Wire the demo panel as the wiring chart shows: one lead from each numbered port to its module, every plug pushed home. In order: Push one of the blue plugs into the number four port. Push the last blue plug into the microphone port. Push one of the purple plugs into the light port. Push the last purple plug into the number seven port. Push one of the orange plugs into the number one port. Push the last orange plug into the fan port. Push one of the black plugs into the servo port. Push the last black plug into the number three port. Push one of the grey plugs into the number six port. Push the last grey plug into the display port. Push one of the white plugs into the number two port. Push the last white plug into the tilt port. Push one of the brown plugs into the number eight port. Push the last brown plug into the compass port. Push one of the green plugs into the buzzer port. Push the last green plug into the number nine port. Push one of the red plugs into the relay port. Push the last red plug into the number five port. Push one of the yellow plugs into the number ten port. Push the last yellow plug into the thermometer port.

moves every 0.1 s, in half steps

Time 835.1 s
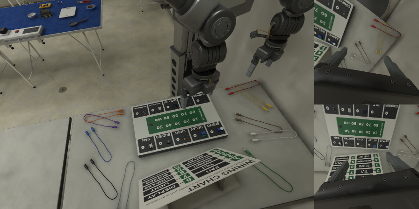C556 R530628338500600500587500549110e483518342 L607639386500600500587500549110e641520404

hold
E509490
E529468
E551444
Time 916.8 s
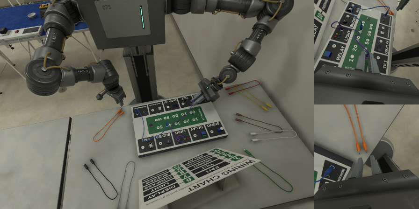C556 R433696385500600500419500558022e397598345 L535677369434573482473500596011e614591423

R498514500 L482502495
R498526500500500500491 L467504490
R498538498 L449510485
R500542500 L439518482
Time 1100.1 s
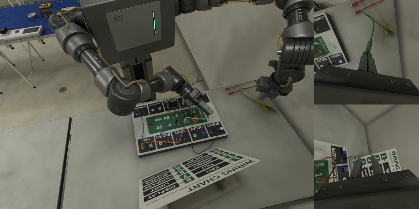C556 R551662343571536439511410459026e466606329 L607659359505598519596500472002e609564403

L394538446514476497500
L392526441513478499500e425518396
L388520439515478499500e411514397
L388514439516478498500e399510401
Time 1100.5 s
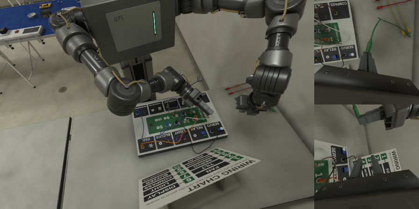C556 R551662343571536439511410459026e466607329 L584665347503595531599501489002e594567380

L388512441516478498500e392514408
L395510444513480499500e395520423
L409510452513482501500e400520437
L437506465510486502500e420516456
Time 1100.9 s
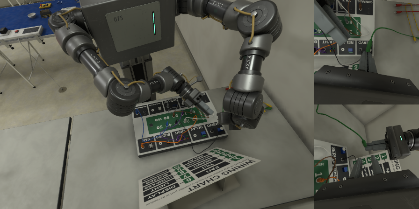C556 R551662343571536439511410459026e466607329 L563667335498591540600501503002e571571363

L457504477506492500500
L478504489
L493500497500498500500
hold
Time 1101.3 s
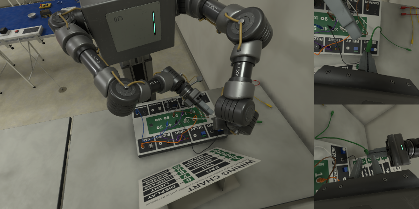C556 R551662343571536439511410459026e466607328 L559667333497591542600500506002e564573360

hold
L500500500
hold
hold
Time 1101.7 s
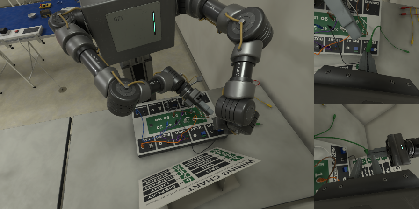C556 R551662343571536439511410459026e466607328 L559667333497591542600501506002e564573360

R508502497
R518504492
R530508488
R538510485
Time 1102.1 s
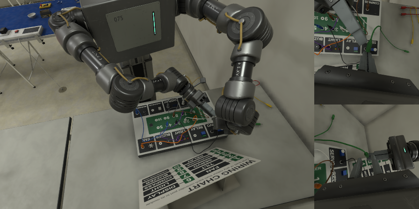C556 R556663341571536439511410459026e469604330 L559667333497591542600501506002e564573360

R534508485
R524504488503498499500
R511502494
hold
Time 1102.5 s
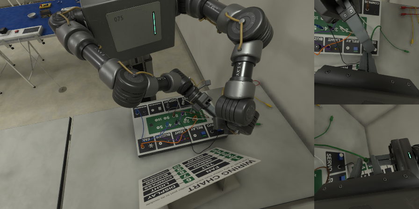C556 R560664338571536440511410458026e473600333 L559667333497591542600501506002e564573360

hold
R499500502500500500473
hold
hold
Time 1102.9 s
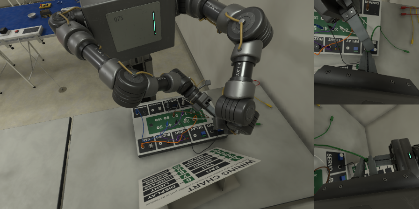C556 R560664339571536440511410458011e473600333 L559667333497591542600501506002e564573360

hold
hold
hold
L500500500500500500520
hold
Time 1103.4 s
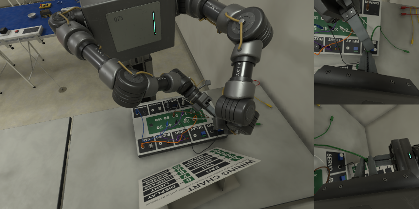C556 R560664339571536440511410458011e473600333 L559667333497591542600501506011e564573360

hold
hold
L498496499
L500490496
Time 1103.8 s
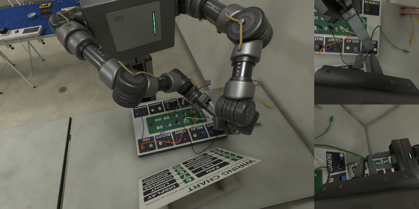C556 R560664339571536440511410458011e473600333 L559667333497591542600501506022e564573360

L505474493500502500500
L511456494500506500500
L523442496496514499500
L538434502494522500500
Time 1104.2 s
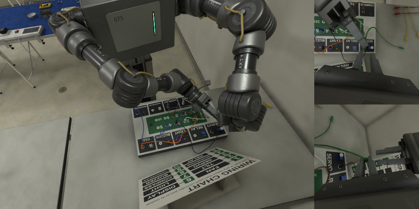C556 R560664339571536440511410458011e473600333 L563657332500591540600500499022e563567360

L553444512491534501500
L569468522489546502500
L577492528486556503500
L581514529485564505500
